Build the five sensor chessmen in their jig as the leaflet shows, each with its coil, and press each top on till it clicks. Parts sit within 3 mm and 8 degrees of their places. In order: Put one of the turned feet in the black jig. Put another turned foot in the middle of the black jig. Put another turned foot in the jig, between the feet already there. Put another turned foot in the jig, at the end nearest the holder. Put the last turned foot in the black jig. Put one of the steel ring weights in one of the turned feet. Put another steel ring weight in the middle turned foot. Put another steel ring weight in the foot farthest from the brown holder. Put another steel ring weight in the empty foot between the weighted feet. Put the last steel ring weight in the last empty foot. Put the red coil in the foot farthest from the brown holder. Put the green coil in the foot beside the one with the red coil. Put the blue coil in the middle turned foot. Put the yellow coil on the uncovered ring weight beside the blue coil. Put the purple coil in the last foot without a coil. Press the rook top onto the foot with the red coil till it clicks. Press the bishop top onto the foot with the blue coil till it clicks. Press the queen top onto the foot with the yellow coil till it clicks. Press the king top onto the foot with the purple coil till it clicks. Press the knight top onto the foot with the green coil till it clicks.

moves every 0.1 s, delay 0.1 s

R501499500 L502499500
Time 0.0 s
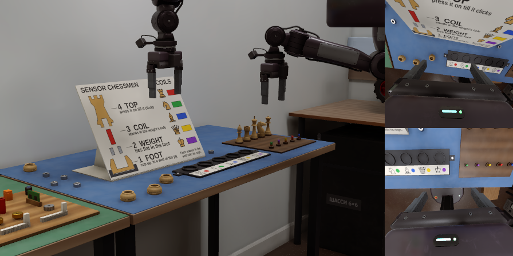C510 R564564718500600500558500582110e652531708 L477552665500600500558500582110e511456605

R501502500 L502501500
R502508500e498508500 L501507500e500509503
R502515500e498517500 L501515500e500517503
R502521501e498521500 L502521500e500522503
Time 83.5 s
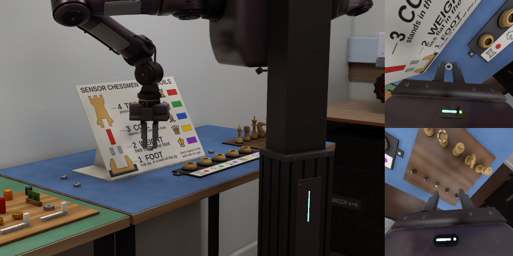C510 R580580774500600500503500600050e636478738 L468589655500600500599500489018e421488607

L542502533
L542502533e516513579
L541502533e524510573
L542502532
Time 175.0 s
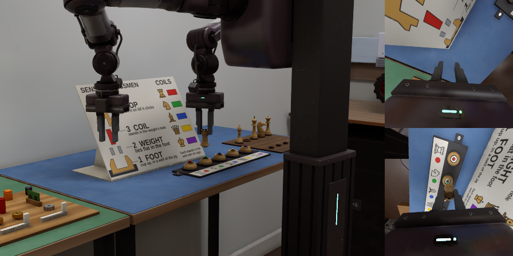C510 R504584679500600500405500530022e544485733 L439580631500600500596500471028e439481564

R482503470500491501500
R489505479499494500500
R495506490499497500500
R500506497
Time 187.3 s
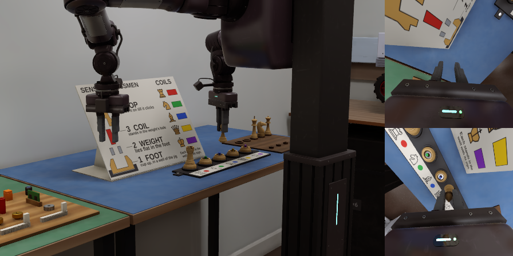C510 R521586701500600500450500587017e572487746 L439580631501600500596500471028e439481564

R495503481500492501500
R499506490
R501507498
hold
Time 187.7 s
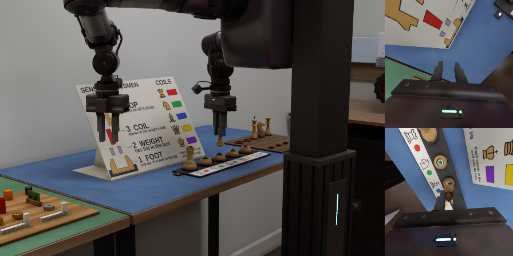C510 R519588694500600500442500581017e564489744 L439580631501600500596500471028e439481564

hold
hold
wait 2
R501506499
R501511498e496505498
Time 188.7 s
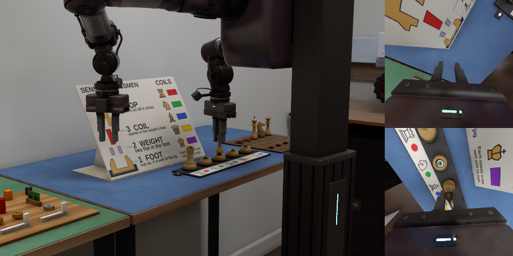C510 R518593693500600500442500581017e563492743 L439580631501600500596500471028e439481564

R501504500
hold
R502501499
hold
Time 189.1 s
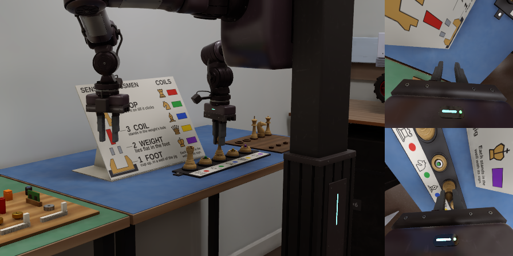C510 R518595694500600500442500582017e563493743 L439580631501600500596500471028e439481564

hold
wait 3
R502500501
hold
hold
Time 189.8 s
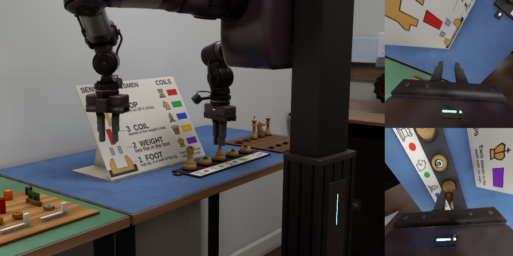C510 R518595694500600500442500582017e563493743 L439580631501600500596500471028e439481564

hold
R501502500
R501505500
R501506500
R502506500
R502507500
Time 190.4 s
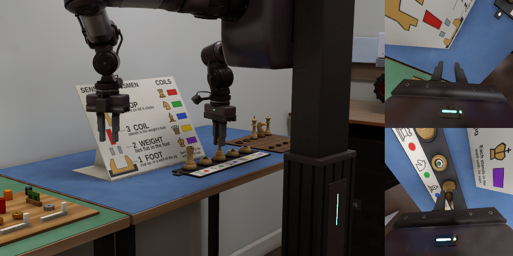C510 R518596694500600500442499581017e563493743 L439580631500600500596500471028e439481564

R502507500
R502507500
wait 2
R502503500500500500513
R502500500
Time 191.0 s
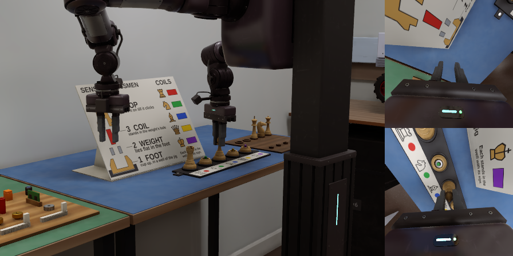C510 R518596694499600500442499581017e563493743 L439580631501600500596500471028e439481564

hold
R502500500
hold
hold
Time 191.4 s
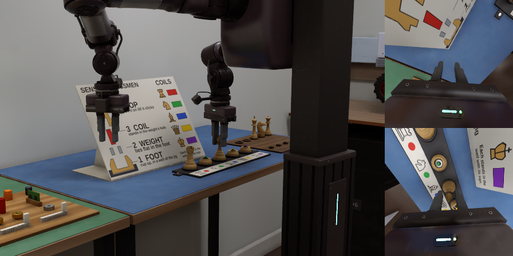C510 R518596694500600500442499581030e563494743 L439580631501600500596500471028e439481564

hold
hold
R501492500
R501484500
R502478500
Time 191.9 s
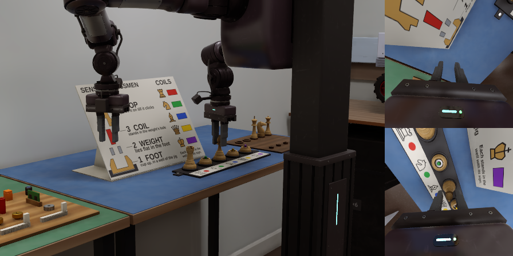C510 R518594694500600501442499581030e563493743 L439580631501600500596500471028e439481564

R502475501500500500507
R505478508
R510484518
R517490530e532486509
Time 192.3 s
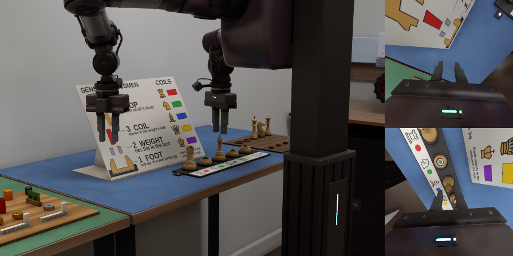C510 R519585695499600500442499581030e566487744 L439580631501600500596500471028e439481564

R521494540
R523496544
R523498545
R523499545
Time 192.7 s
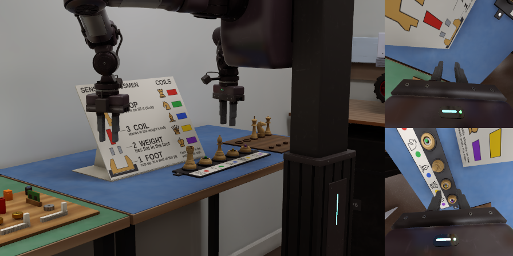C510 R527581712500600500442500581037e584482748 L439580632500600500596500471028e439481564

R523500545
R523500546e532495496
R523500546
R523500545500500500500
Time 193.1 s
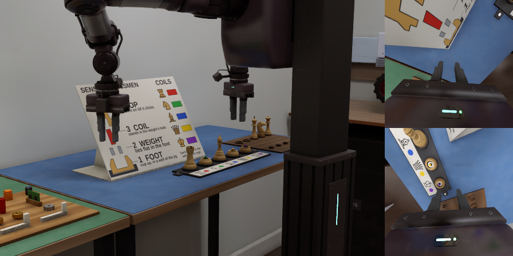C510 R537581732500600500442500581037e602481747 L439580631501600500596500471028e439481564

R524500545
R523499545
R523499545
R523499545
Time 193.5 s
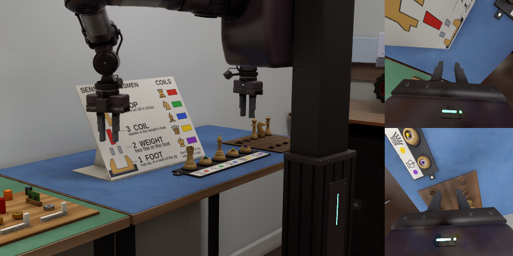C510 R547581753500600500442500581037e613480744 L439580632500600500596500471028e439481564

R523499545e503497498
R523500545
R522499545
R522499544
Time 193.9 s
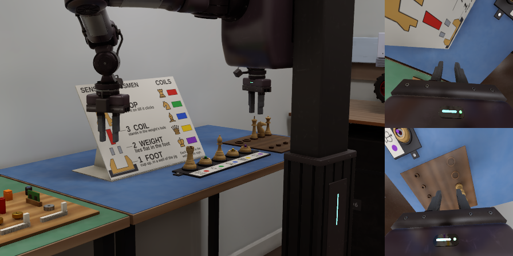C510 R557581774500600500442500581037e617480743 L439580631500600500596500471028e439481564

R522500544
R521501541
R518502536
R514504528
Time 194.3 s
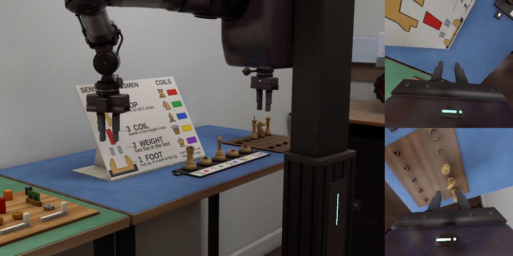C510 R567582793500600499442500581037e613481744 L439580632500600500596500471028e439481564

R510506518
R505506508
R502506502e491500501
hold
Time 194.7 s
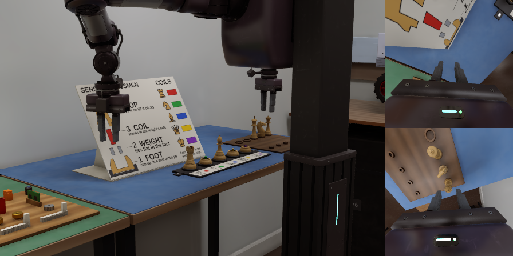C510 R571585803500600499442500581037e608482746 L439580632500600500596500471028e439481564

hold
hold
hold
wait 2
R500499498
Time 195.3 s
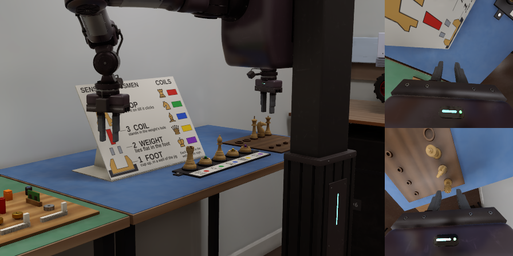C510 R571585803500600500442500581037e607482746 L439580632500600500596500471028e439481564

R500499497
hold
hold
R500499499
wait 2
R501505498
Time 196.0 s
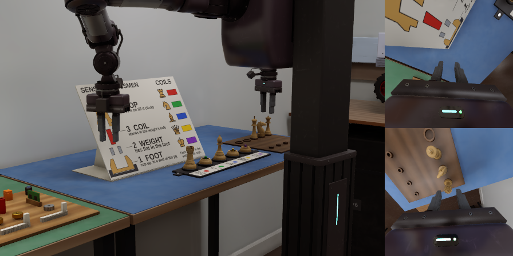C510 R571585803500600500442500581037e607482746 L439580632500600500596500471028e439481564

R502512498
R502517498
R500518499
R500516498
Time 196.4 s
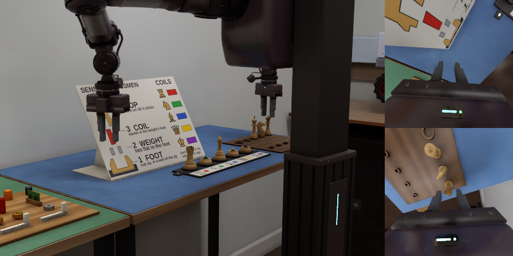C510 R571590802500600500442500581037e606484746 L439580632500600500596500471028e439481564

R501512498500499500463
R501506499
R500501500
hold
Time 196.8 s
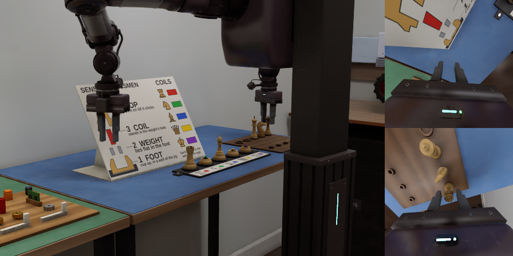C510 R571596802500600500441500581037e604487747 L439580632500600500596500471028e439481564

hold
hold
hold
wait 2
R501493498
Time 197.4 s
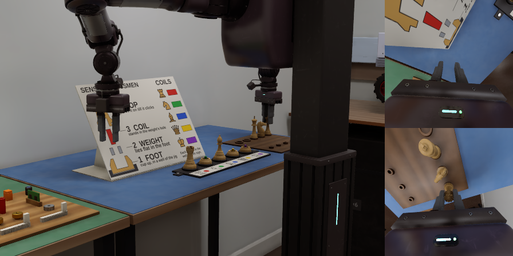C510 R571596803500600500441500581020e603487747 L439580632500600500596500471028e439481564

R501486498
R500477498
R500470494500499500500
R499465486500497500500
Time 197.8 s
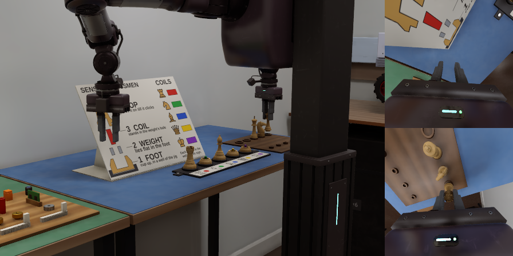C510 R571591802500600500441500581020e606484746 L439580632500600500596500471028e439481564

R499466477500494500500
R498477465500491500500
R496490455500488500500
R493498450499486500500
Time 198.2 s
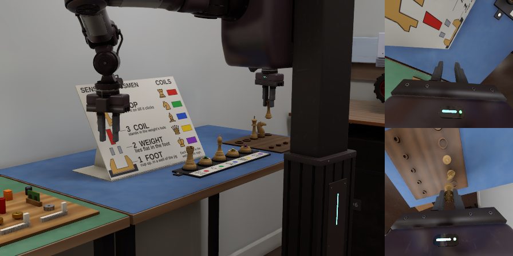C510 R571578792500600500434499575020e618479742 L439580632500600500596500471028e439481564

R491501447499485500500
R488502446500484500500e510499494 Le499501502
R485502446500484500500
R483502448499484500500
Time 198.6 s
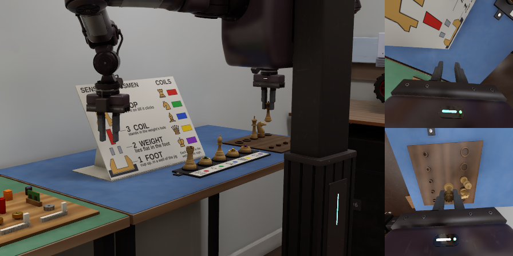C510 R567578769500600501418500558020e627479738 L439580632500600500596500471028e439481564

R482503448499484500500
R479503449500484500500
R476502451500484500500e476497512
R474502452499484500500e467495515
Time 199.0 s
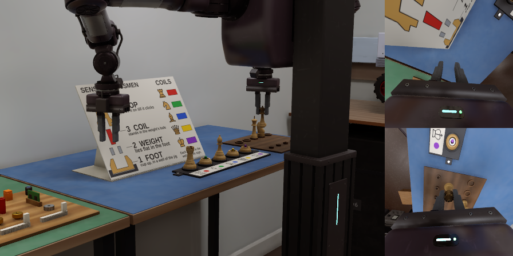C510 R558579747500600501407500536020e625480739 L439580632500600500596500471028e439481564

R472502453499485500500e460496516
R470502454500485500500e455498515
R469502456500485501500e448500513 Le500499504
R469502460499486500500e447501509
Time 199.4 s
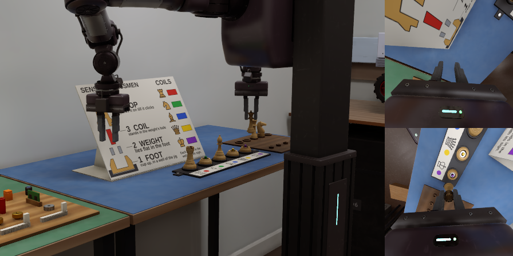C510 R545580726500600500401500512020e608478746 L439580632500600500596500471028e439482564

R471503465499487500500e448500505
R478507473500490501500
R484508482500493501500
R493509491
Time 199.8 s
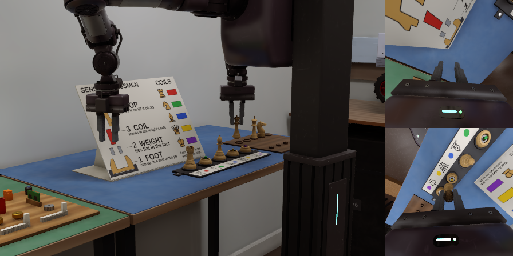C510 R533582711500600500400500494020e586479748 L439580631501600500596500471028e439481564

R499507498
R502504501
hold
hold
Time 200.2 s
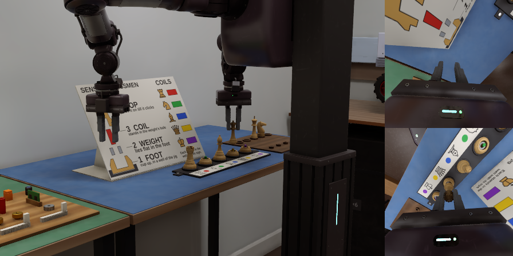C510 R530586708500600500401500490020e582481748 L439580631500600500596500471028e439481564

hold
hold
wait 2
R502500501
hold
